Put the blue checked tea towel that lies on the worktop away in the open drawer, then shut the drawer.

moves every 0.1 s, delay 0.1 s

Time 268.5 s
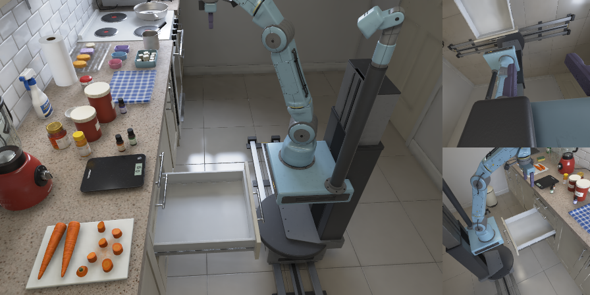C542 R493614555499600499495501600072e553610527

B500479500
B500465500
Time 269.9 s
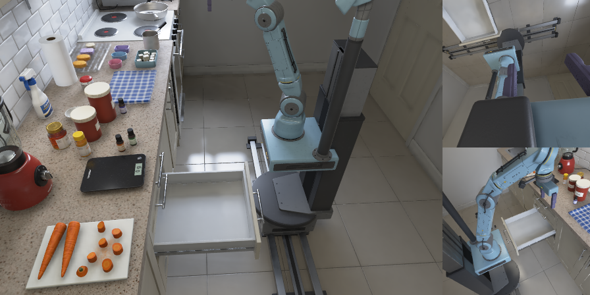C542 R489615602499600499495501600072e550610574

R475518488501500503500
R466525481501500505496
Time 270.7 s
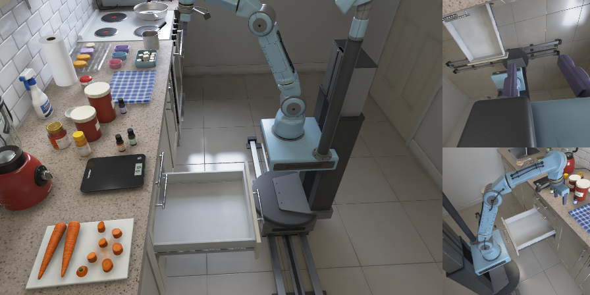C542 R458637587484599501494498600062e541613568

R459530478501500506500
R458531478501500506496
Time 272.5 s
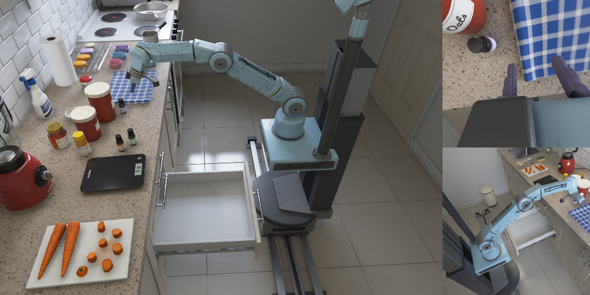C542 R400690563459591504494493600054e502647559

R497506500
R494513499
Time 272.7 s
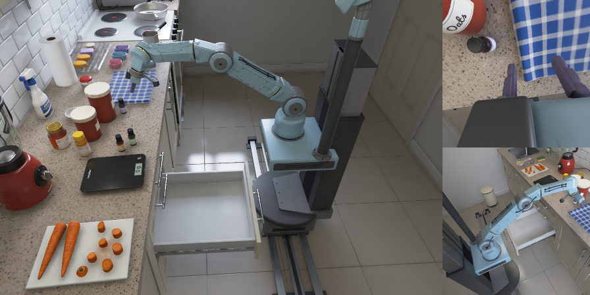C542 R399690563459591504494493600054e501648559

R489523499
R486529498
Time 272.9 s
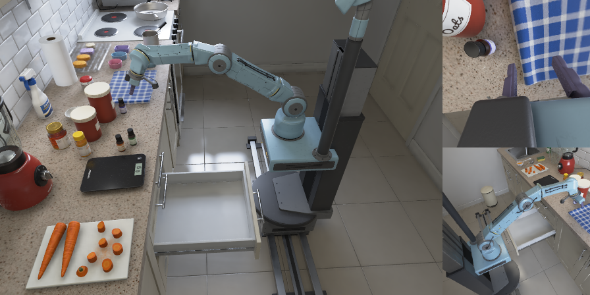C542 R397695562459591504494493600054e499651559

R487528499
R491523499
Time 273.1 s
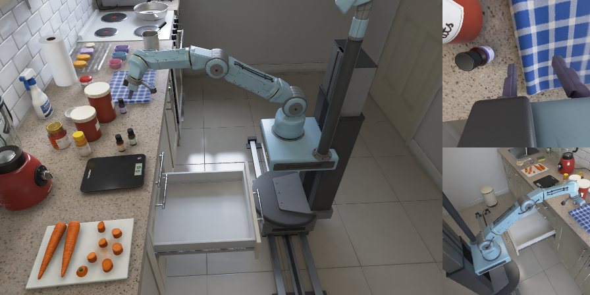C542 R394702562460591504494493600054e496656559

R495516500
R497514500
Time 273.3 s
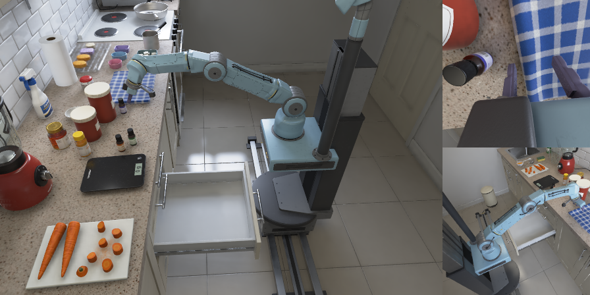C542 R393705562459591504494493600054e495658559

R498511500
R499510500
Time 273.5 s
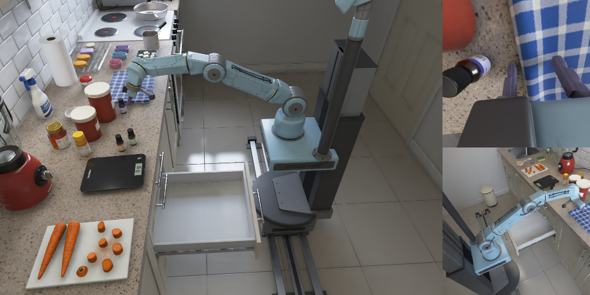C542 R392708562459591504494493600054e495659559

hold
R500504500
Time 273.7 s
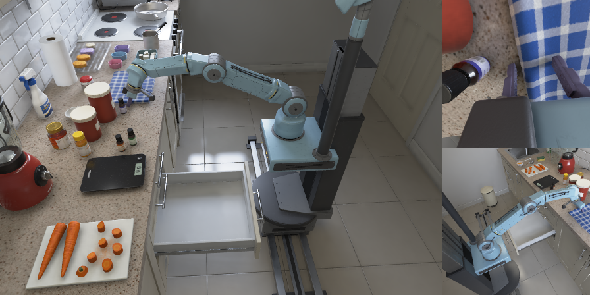C542 R392708562459591504495493600054e495659559

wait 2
R500503503500500500491
R500502506500500500481
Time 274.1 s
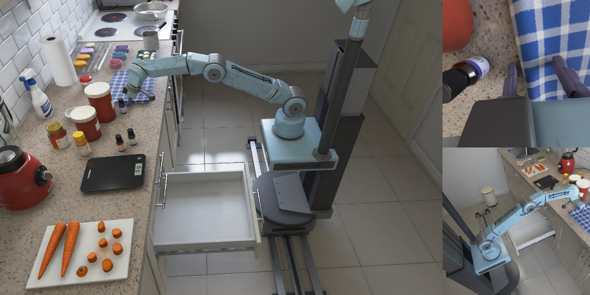C542 R392708562459591504494493600054e495659560

R499502509501500499500
R499502510501500499476
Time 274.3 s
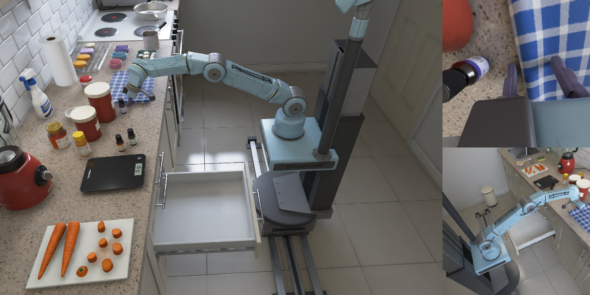C542 R392708563459591504494494600042e495659560

R499502508
R500502509500500500487
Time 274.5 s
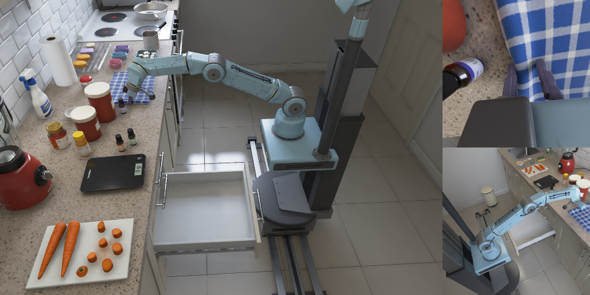C542 R392708565459591504494493600025e495660561

R499502509
R500502508500500499481
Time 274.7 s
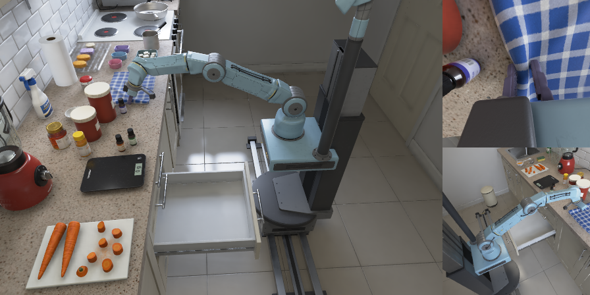C542 R392708567459591505494493600018e495659562

R499502508
R499502508
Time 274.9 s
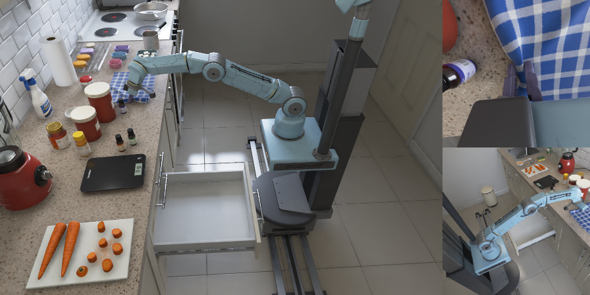C542 R392708569459591505494492600011e494660563

R500502507
R500501505499500500500
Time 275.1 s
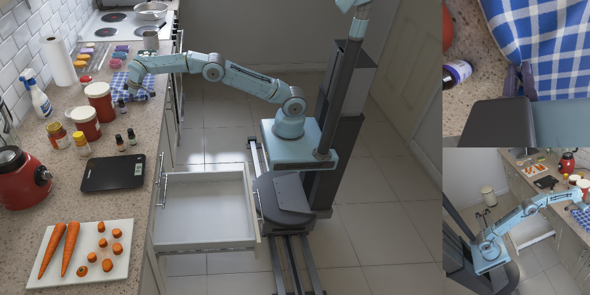C542 R392707570459591505494492600003e494661564

R502495505
R504486504
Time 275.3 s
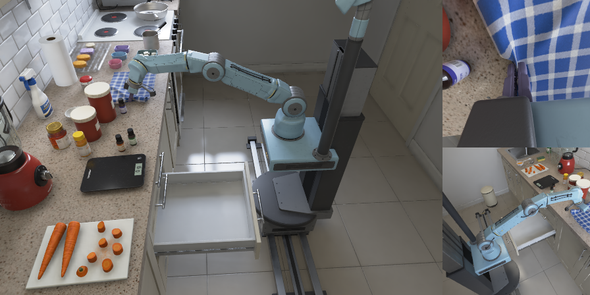C542 R392707571459591504494493600003e494660565

R507474503
R510468505
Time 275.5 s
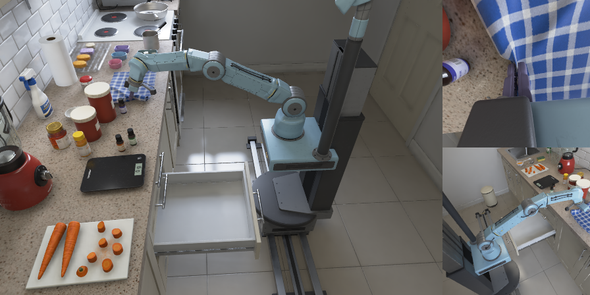C542 R393705572459591504494493600003e495659565

R515460508
R519456509498500500500
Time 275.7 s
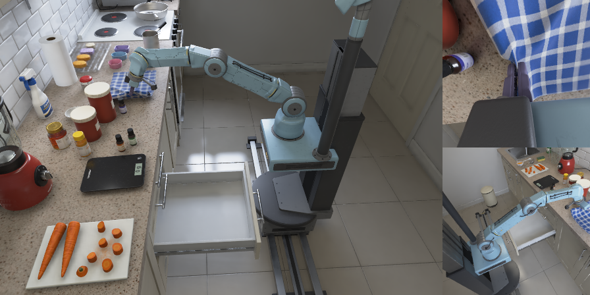C542 R395698573459591504494493600003e497655565

R521453511
R522452512498500499500
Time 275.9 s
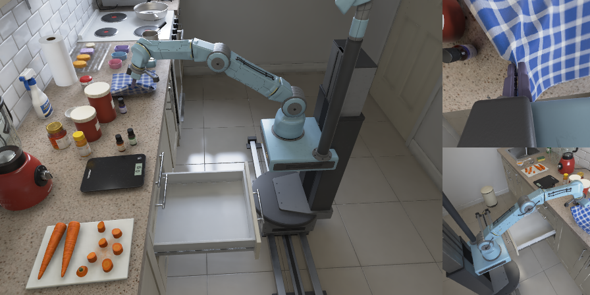C542 R399689575459591503495494600003e501649567

R523452511498500499500
R523451512497500500500
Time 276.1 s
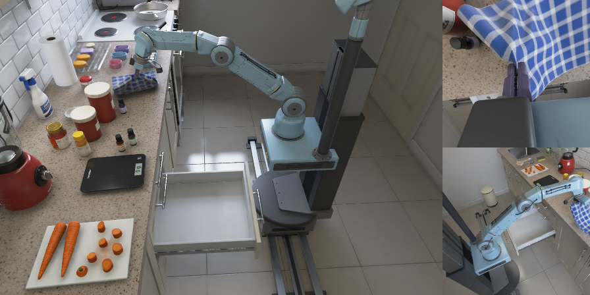C542 R404678577459591502494496600003e505643568

R523452511
R520456510498500499500
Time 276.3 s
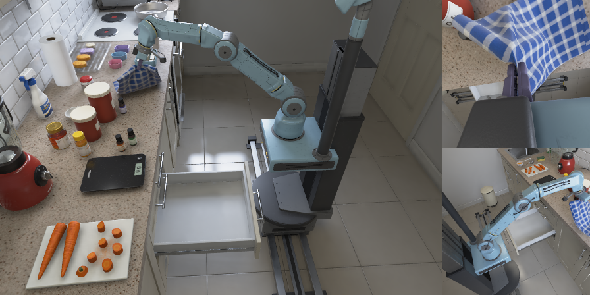C542 R410665581459591500495498600003e510637570

R516466508
R510480506499500500500
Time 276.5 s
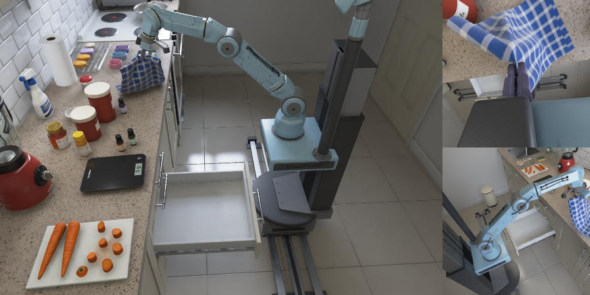C542 R414655583459591499495499600003e511636572

R505491503499500500500
hold
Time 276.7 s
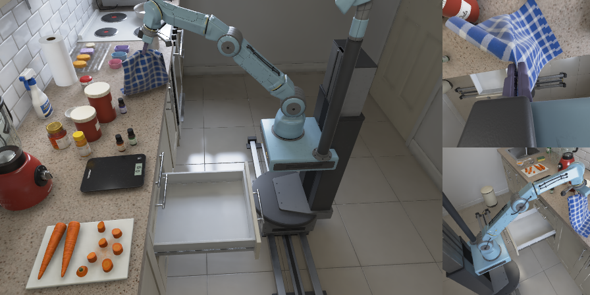C542 R416653583459591498494499600003e512635572

hold
hold
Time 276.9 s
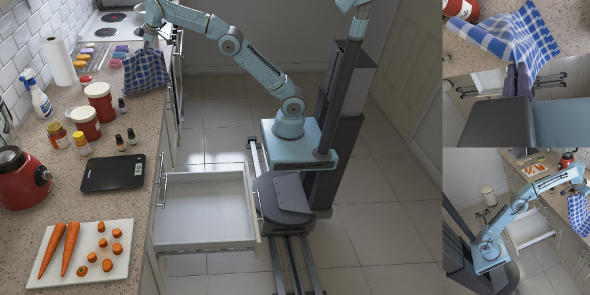C542 R416652584459591498495500600003e512635572

hold
hold
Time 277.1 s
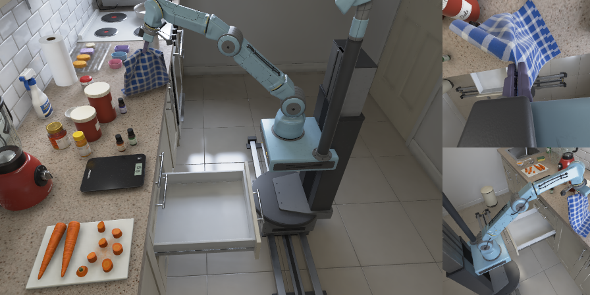C542 R416652584459591498494500600003e512635572

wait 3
R501499500
R508499500
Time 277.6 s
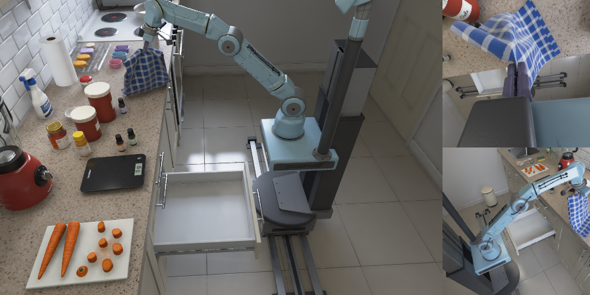C542 R416652584459591498495500600003e512635572

R517498500
R528495500
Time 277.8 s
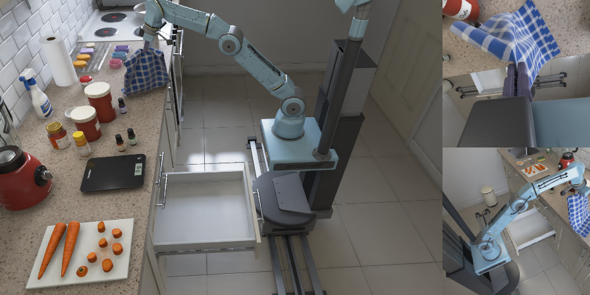C542 R418652584459591498494500600003e517630572

R536496500
R543496500
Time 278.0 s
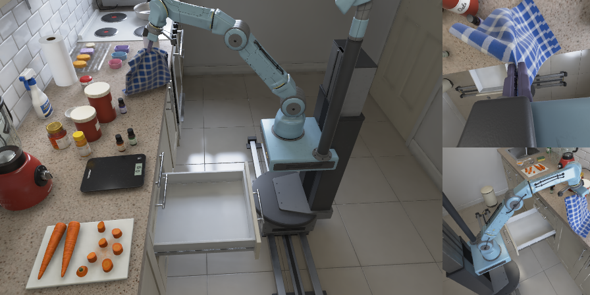C542 R425651584459591498495500600003e526622571

R549495499
R553497497
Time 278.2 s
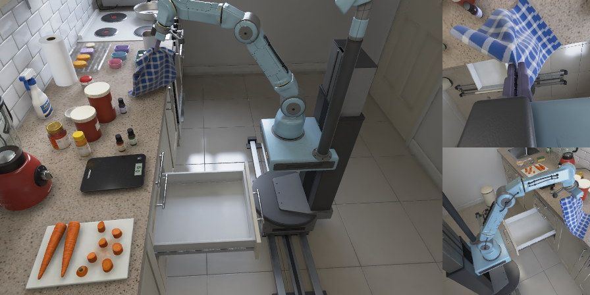C542 R435650584459591498495500600003e538615569

R554501494
R552508489
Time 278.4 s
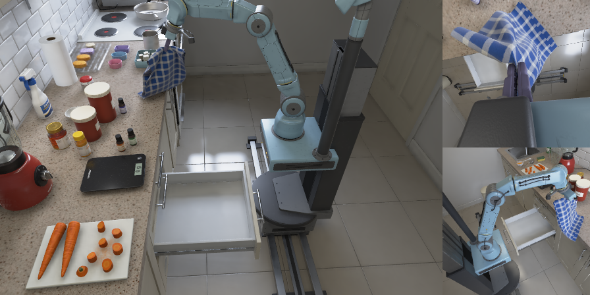C542 R446650583459591498495500600003e550609568

R548515483
R541522477
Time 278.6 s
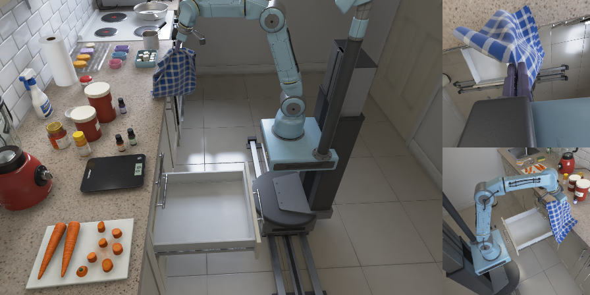C542 R455651581459591498495500600003e556607567

R534528471
R527533467
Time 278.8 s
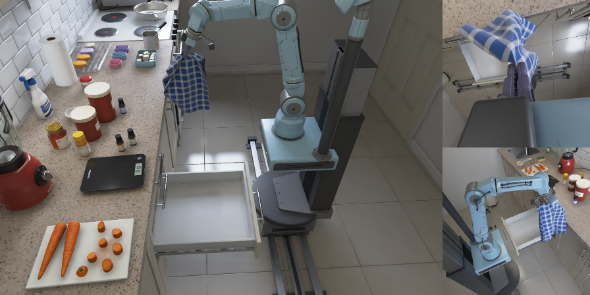C542 R466658574459591498495500600003e569604564

R519536466
R513539465
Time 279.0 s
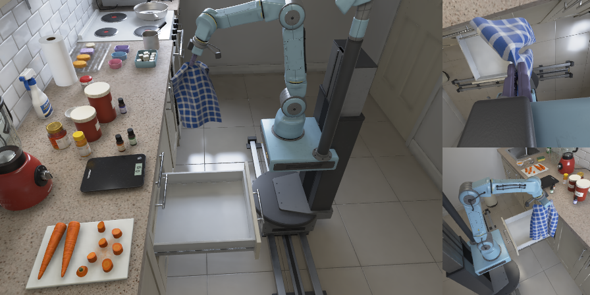C542 R471665567459591498495500600003e572603563

R510539464
R509539464
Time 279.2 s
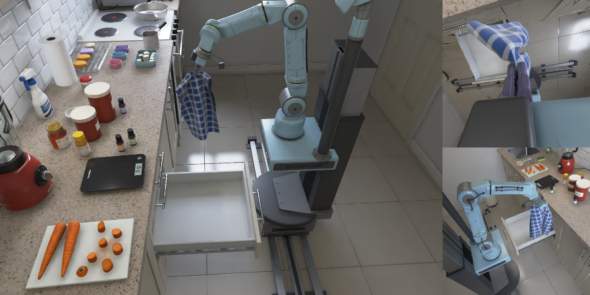C542 R473672561459591498495500600003e572603562

R509540463
R509540463
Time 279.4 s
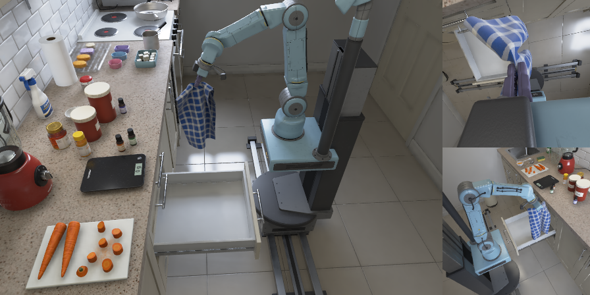C542 R476683552459591498495500600003e570604560

R509539464
R509540465
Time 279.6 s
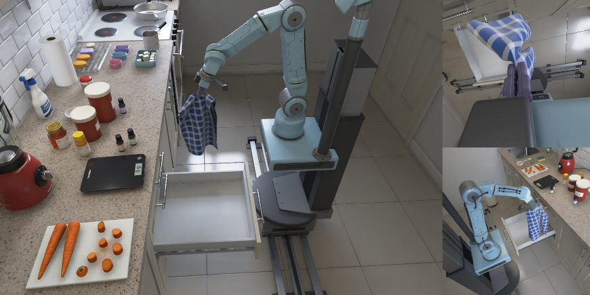C542 R477689546460591498495500600003e568604560

R508540466
R507542468
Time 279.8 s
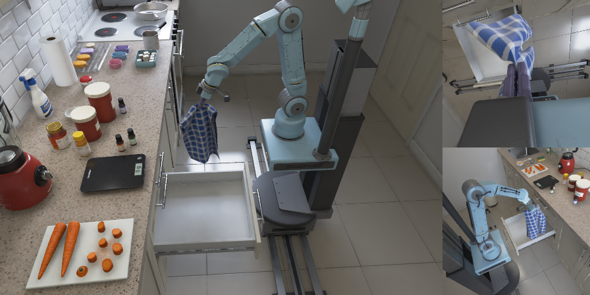C542 R479700536460591498495499600003e561606555

R506545471
R505548474499499500500
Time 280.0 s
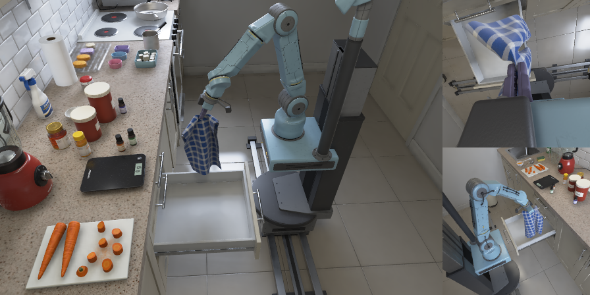C542 R480710530460591499495499600003e555608550

R504550478
R503551482
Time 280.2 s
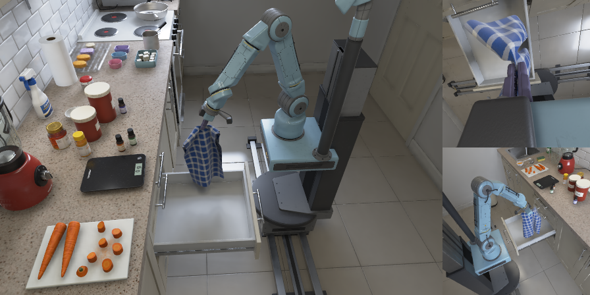C542 R481720524460591498494500600003e549612541

R503551483
R502550482
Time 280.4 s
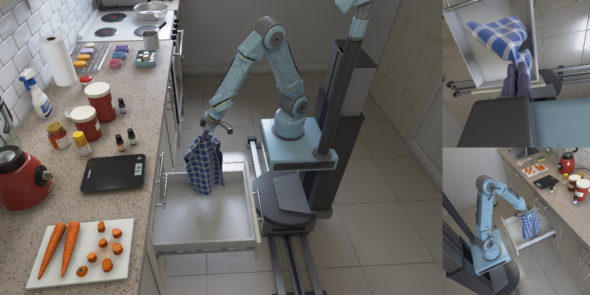C542 R482729521460591498494500600003e546615535

R501547478
R502543473
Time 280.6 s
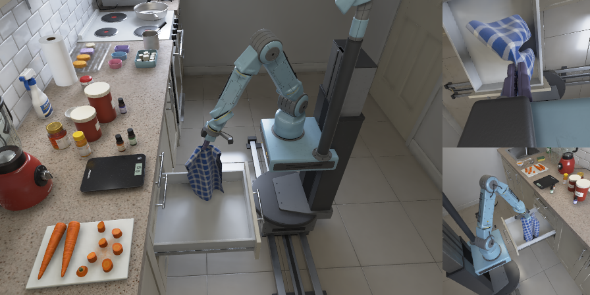C542 R482742516460591498494500600003e540626516

R502539469
R502537467
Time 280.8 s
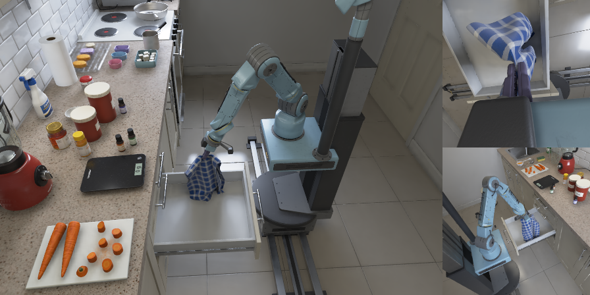C542 R482752510459591498494500600003e539634506

R503537466
R503537466
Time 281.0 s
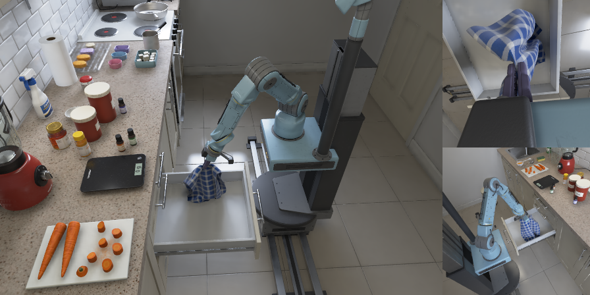C542 R483760502459591498495500600003e538642498

R502536466
R502538465
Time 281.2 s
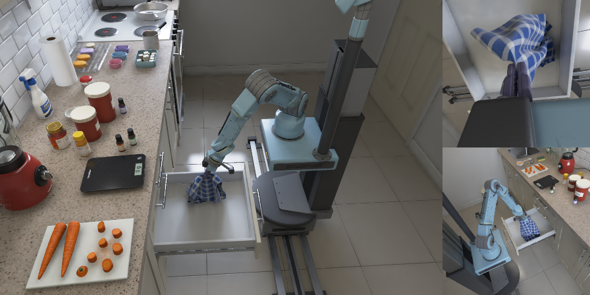C542 R483768495459591498494500600003e538650491

R503536466
R503537465
